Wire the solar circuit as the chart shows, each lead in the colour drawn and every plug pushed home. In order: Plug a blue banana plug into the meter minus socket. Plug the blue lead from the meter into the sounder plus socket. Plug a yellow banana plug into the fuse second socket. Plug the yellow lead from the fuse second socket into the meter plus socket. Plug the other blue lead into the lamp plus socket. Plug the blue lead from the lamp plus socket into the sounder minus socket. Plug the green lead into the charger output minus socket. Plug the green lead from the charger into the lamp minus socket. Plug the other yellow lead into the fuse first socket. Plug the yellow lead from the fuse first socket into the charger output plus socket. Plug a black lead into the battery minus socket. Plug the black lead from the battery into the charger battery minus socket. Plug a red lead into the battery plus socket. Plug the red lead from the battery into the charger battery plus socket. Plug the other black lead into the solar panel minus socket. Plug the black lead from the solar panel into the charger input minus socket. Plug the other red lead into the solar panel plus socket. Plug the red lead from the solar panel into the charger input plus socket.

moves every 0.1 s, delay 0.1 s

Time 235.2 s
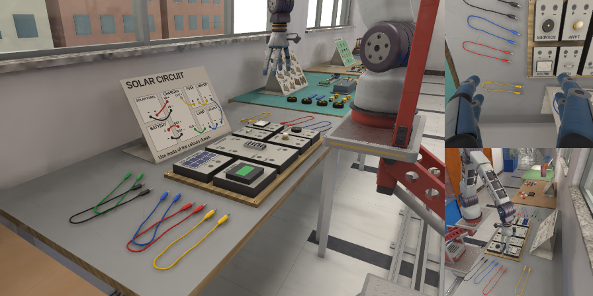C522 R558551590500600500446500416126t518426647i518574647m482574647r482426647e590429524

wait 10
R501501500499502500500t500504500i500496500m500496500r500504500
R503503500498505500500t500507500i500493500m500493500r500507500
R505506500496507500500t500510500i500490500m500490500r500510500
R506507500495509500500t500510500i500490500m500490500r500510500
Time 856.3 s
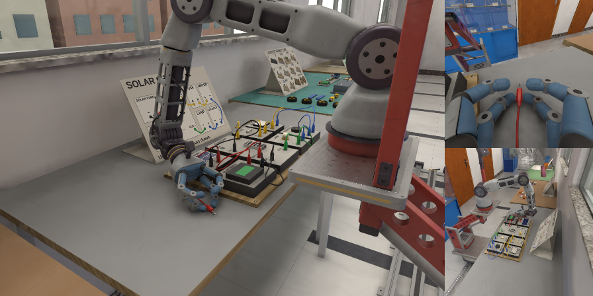C522 R492607426552542426418500443022t518480631i518518628m482513647r482486648e488491462

Rm500495500r500511498
Rm500494499r500514495
Rm500491497r500511495
Rm500489495r500509496
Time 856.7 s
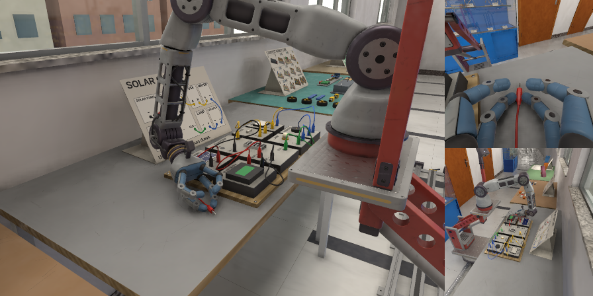C522 R492607426552542426418501443022t518481631i518518628m482512648r482488649e487491462

Rr500507496
Rm500489495r500507496
Rm500489495r500507496
Rm500489495r500509496
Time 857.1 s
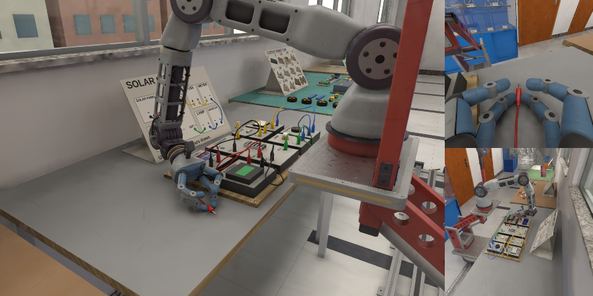C522 R492607425552542426418500443022t518480630i518518628m482510647r482487648e487491462

R500501500m500489495r500512495
R499497501500500501500r500515494
R499493501500499502500
R499493501500499502500
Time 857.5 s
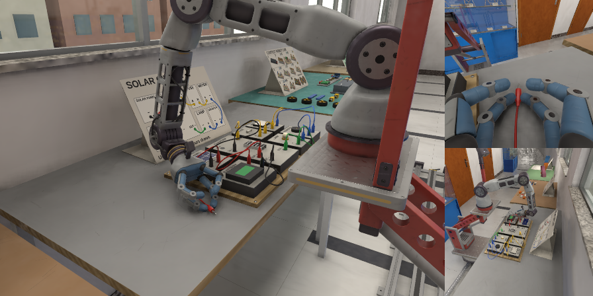C522 R492606426551543426418500443022t518480630i518518628m482510646r482487647e488489462

Rr500515493
hold
hold
Rm500487495
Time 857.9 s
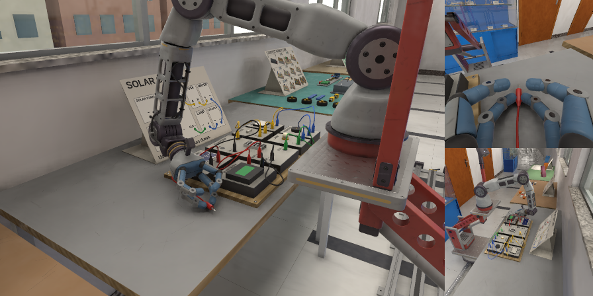C522 R492605426551543426418499442022t518480630i518518628m482511647r482488647e488488462

Rm500495498r500505498
Rm500501500r500501500
hold
Rm500501499r500502499
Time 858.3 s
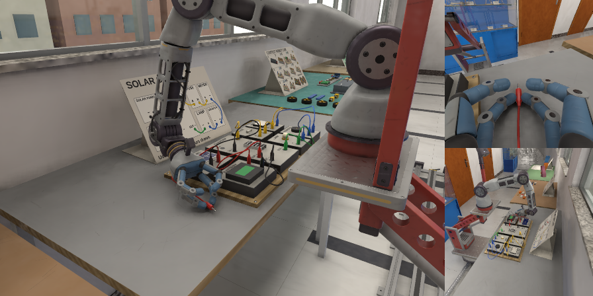C522 R492605426551543426418499442022t518480630i518518628m482512647r482487647e488488462

Rm500499498r500504498
Rm500497498r500505498
hold
hold
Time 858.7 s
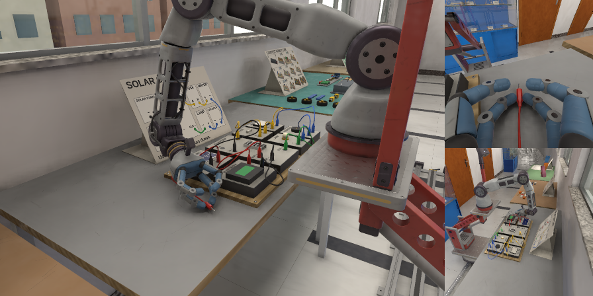C522 R492605426551543426418499442022t518480631i518518628m482513646r482489646e488488462

hold
hold
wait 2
Rm500497501r500500501
Rm500495501
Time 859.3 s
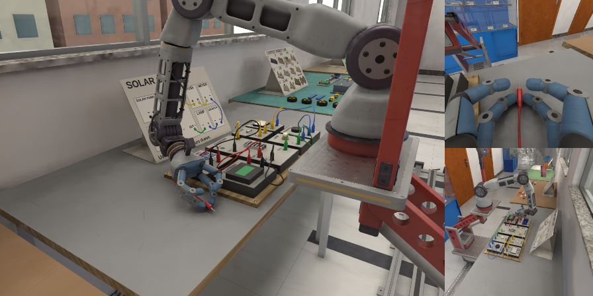C522 R492605426551543426418499442022t518480630i518518628m482513646r482489646e488488462

Rm500493501
Rm500492500r500502499
Rm500492498r500504498
Rm500494496r500505496
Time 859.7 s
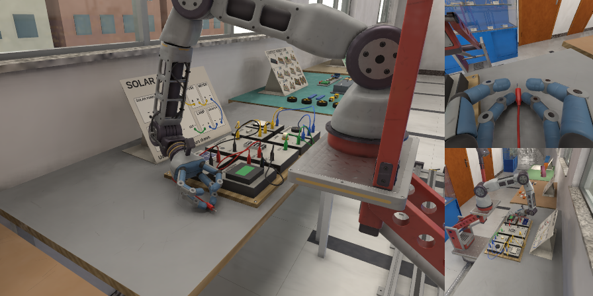C522 R492605426551543426418499442022t518480631i518518628m482510649r482486648e488488462

hold
hold
hold
R499495501499500502500
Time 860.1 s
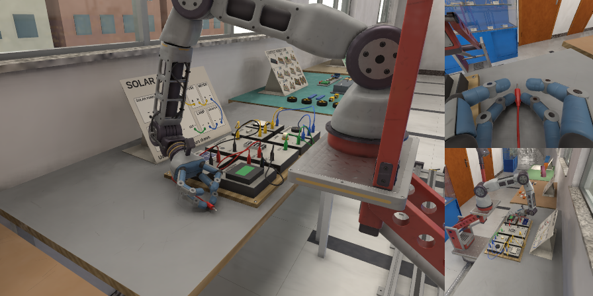C522 R492605426551543426418499442022t518480631i518518628m482510647r482486646e488488462

R498490502499499505500
R497485504498497508500
R496482506498496511500
R495480509497495515500
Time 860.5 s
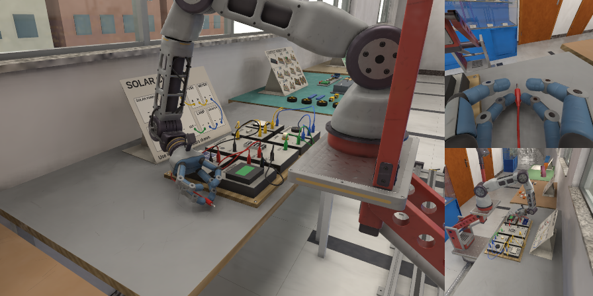C522 R491601427550546426420491440022t518480630i518518628m482510647r482486646e490482462

R494480510497494517500
R494481512497493518500
R494482513497492518500
R494484514497492518500
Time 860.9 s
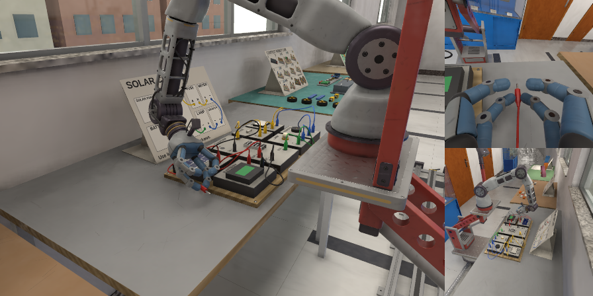C522 R488593431544554428430470435022t518480630i518518628m482510647r482486646e496471462

R494487514497491518500
R494489515497491518500
R495491516498491518500
R495492518498491517500
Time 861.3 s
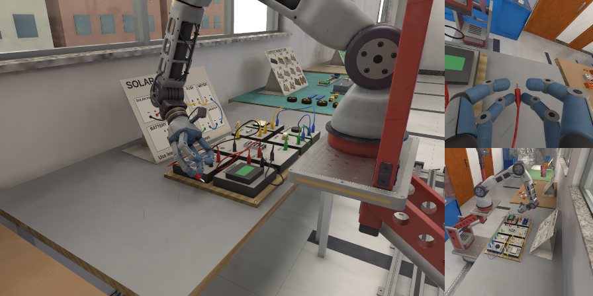C522 R486588437538561431449451429022t518480630i518518628m482510647r482486646e501464464

R495493519498491517500
R495494520498491517500
R496494520498490517500
R495494520499490517500
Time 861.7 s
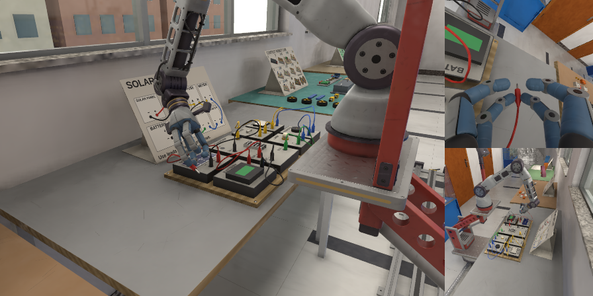C522 R484586445531567433471439426022t518480630i518518628m482510647r482486646e505460467

R494494520499489517500
R495494519500489517500
R495495519500489517500
R495494519501488516500
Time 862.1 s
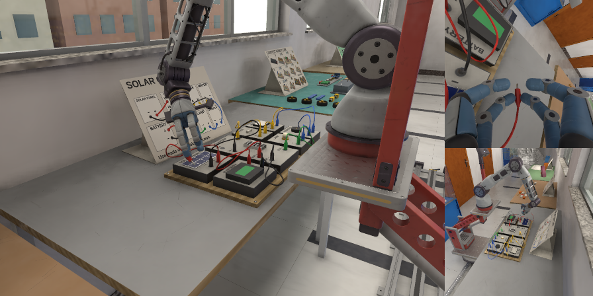C522 R481584453524573436498435424022t518480630i518518628m482510647r482486646e509456469

R494495520501488516500
R496496520501488516500
R498497520501488516500
R501498522501487515500
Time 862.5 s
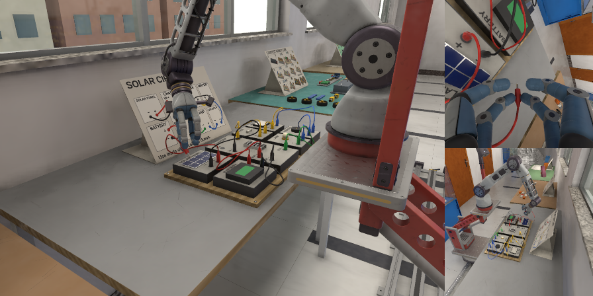C522 R479582461517578440526438426022t518480630i518518628m482510647r482486646e513454471

R504499524501487515500
R507501526502486514500
R509501526502486514500
R509501526502486514500
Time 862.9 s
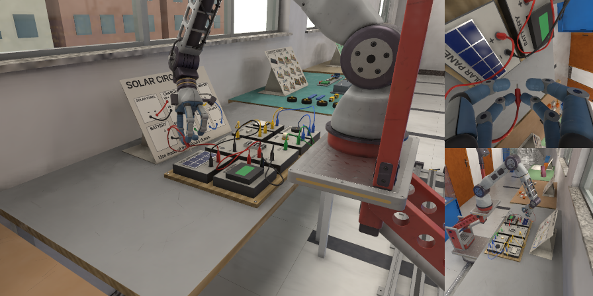C522 R481582471512582444551447433022t518480630i518518628m482510647r482486646e517452475

R509501526502486514500
R508502526503486514500
R509502525503485513500
R510501525504485513500
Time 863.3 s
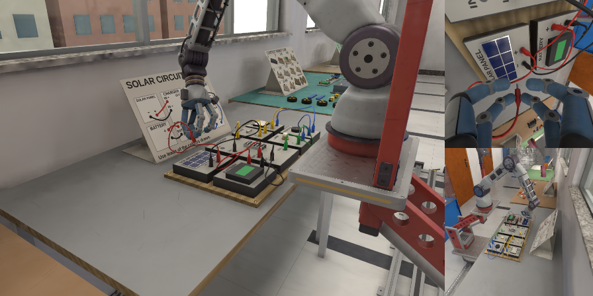C522 R484582482505585448573461444022t518480630i518518628m482510647r482486646e522451480

R510501525504485512500
R511502525504485512500
R512504526504484511500
R516505526503484511500
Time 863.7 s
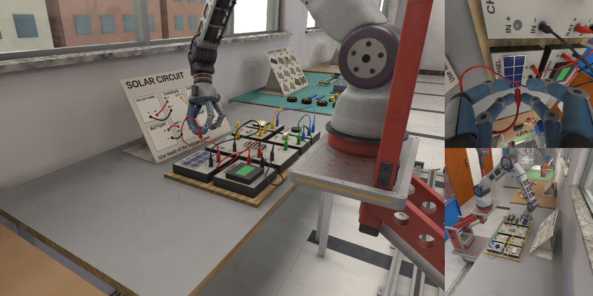C522 R488583492501588453589478460022t518480630i518518628m482510647r482486646e527451484

R519507527502485510500
R522509526501486509500
R521510524501487507500
R518513519501489506500
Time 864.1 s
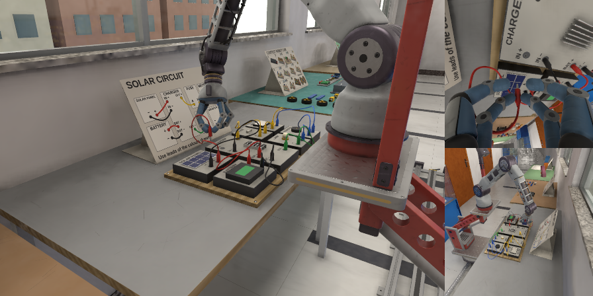C522 R495586503498589455597491479022t518480630i518518628m482510647r482486646e531453491

R514515513501492504500
R510515507501495503500
R505512504
R502507501
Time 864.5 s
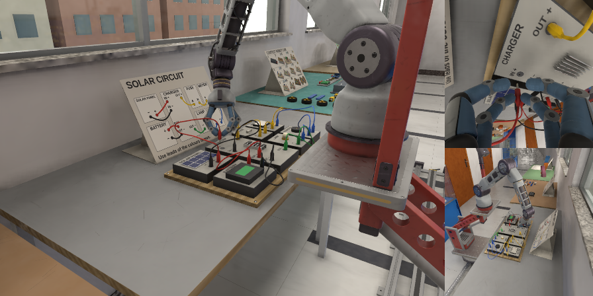C522 R501592508498590456599497489022t518480630i518518628m482510647r482486646e532457495

hold
R500500500
hold
hold
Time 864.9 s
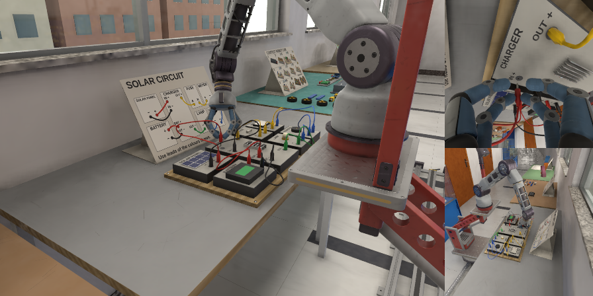C522 R501593508498590456599497489022t518480630i518518628m482510647r482486646e532457495

R501501501
R502503501
R502504502
R502504503
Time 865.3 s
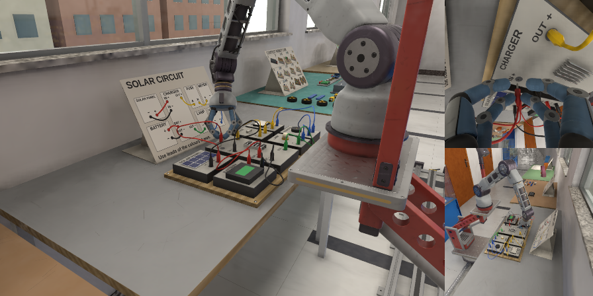C522 R501594508498590456599497489022t518480630i518518628m482510647r482486646e532458496

R501504503499500499500
R501503501
R500503500500500500500
R500502499
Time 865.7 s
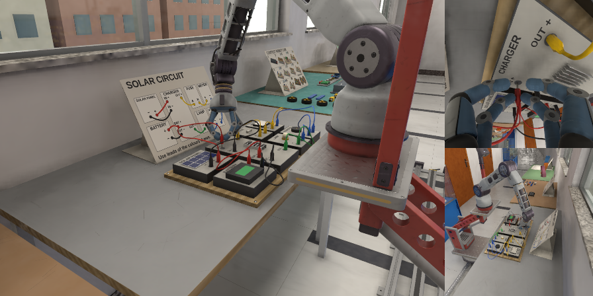C522 R502595509499589455599496489022t518480630i518518628m482510647r482486646e532459497

R499503500
R500503500
hold
R500502500
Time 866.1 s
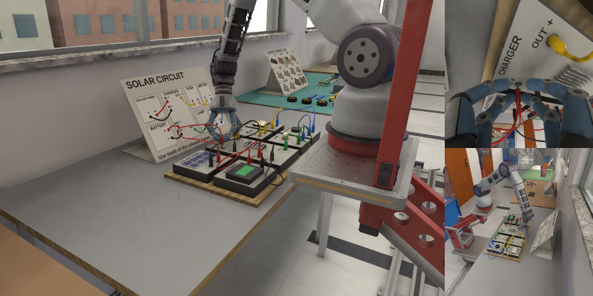C522 R502596509498590455599497489022t518480630i518518628m482510646r482486646e532460497

R500502500
hold
hold
hold
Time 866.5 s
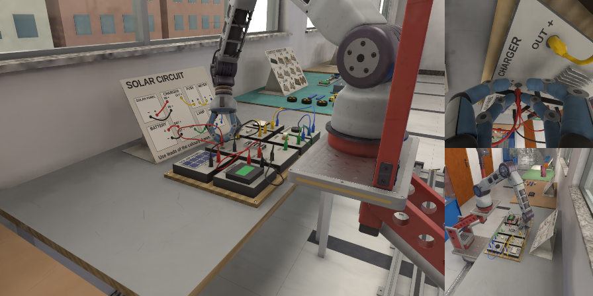C522 R502597509498590455599497489022t518480630i518518628m482510646r482486646e532460497

R500502499
R500503499
R500504500
R500504500
R500505500
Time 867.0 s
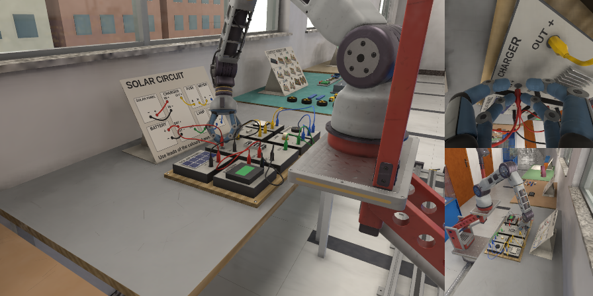C522 R502598509498590455599497489022t518480630i518518628m482510646r482486646e531461498

R500504500
hold
hold
hold
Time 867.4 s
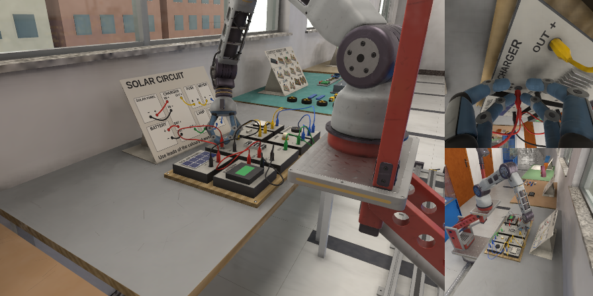C522 R502599509498590455599497489022t518480630i518518628m482510646r482486646e531461498

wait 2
Rm500507499r500492500
Rr500492499
Rm500507499r500493498
Rm500507500r500497500
Rm500503501r500501501
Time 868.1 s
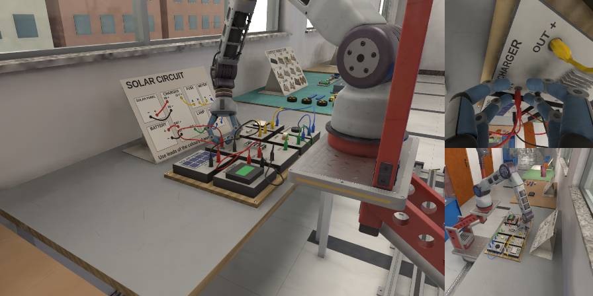C522 R502599509498590456599497489022t518480630i518518628m482517645r482479644e531461498

Rr500502502
hold
Rr500502501
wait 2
R499499500501500500500
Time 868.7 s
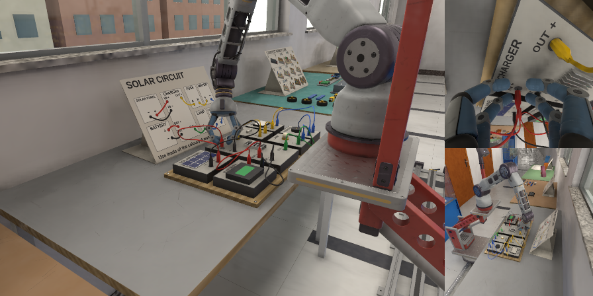C522 R502599509498590456599497489022t518480631i518518628m482518646r482482647e531461498

R499496499502500500500
R499493499504500501500
R499491499505500502500
R499492499505500501500
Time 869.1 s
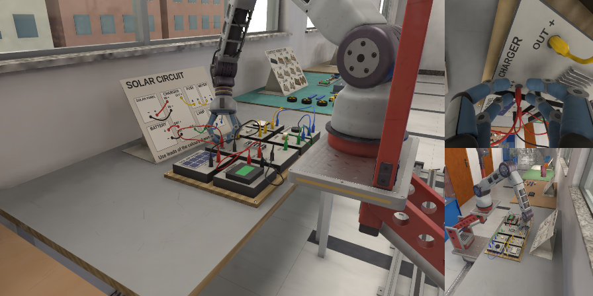C522 R501597509497592460599499489022t518480631i518518628m482518646r482482647e532458496

R499495499503500501500
R499497499
R500499500501500500500
hold
